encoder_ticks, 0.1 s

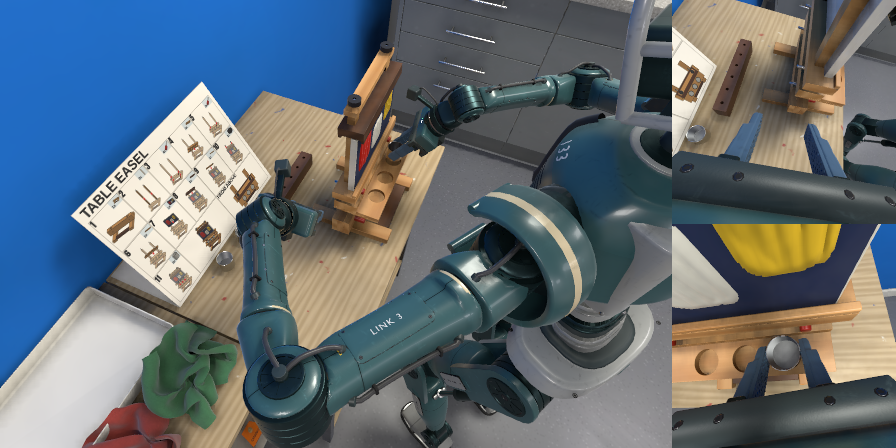R joints 61 26 -78 107 42 -67 40, 483 20 152, 46 39 -80, 64 -76 0, 37. L joints 94 91 -109 115 117 -42 -52, 414 319 200, 38 -58 -72, -84 -54 0, 52. Torso joints 416. Base. Camera -62 572 921, 47 -33 -82, -55 -83 1
2741,2345,1162,3267,2523,1288,2508,37,3113,3087,805,3351,3380,1566,1461,52,416,0,0,2048

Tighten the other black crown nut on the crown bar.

2741,2345,1162,3267,2523,1288,2508,31,3100,3086,795,3346,3402,1593,1437,52,416,0,0,2048
